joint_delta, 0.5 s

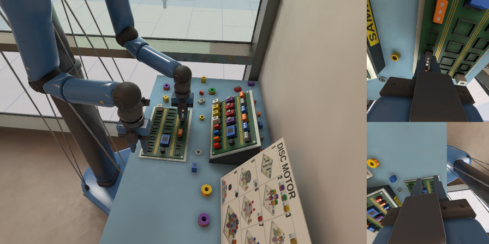R joints 19 -27 130 0 -103 71, 255 -277 168, 0 0 -100, -100 1 0, 30. L joints -33 -1 85 0 -85 -56, 369 26 41, 0 0 -100, -100 -1 0, 15. Torso joints 830. Base. Camera 452 -717 761, -8 69 -72, 99 10 0

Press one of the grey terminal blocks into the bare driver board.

R500502499500499500500 L501503485500512499485 B500500500
